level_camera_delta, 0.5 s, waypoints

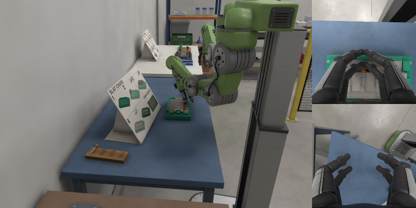R 351 507 1729, 0 100 0, 29 0 -96, 64, tips 18 -40 147, 18 40 147, -18 40 147, -18 -40 147. L 193 612 1333, 38 92 -4, -12 0 -99, 0, tips 18 6 146, 18 -7 147, -18 -7 147, -18 6 146. Base. Camera 672, -1 43 90, 100 2 0

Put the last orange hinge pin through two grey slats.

R500500500500500500501t500500500i500500500m500500500r500500500 L501491499500499500500t500502499i500500499m500500499r500500499 B500500500
